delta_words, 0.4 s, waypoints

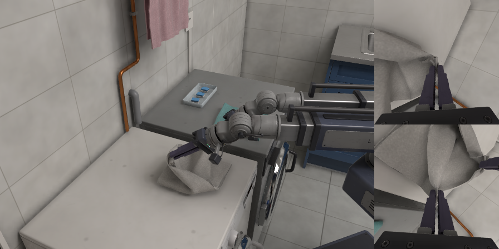R 66 673 898, -75 65 7, -62 -67 -40, 4. L -44 655 793, -80 58 17, -60 -76 -24, 5. Camera 1633, -1 56 83, 100 1 0

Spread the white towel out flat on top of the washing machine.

R left 39 up 43 away 20 tipaway 14 ccw 8 tipleft 11 close 4 L left 35 up 54 away 1 tipnear 10 cw 2 tipleft 17 close 5
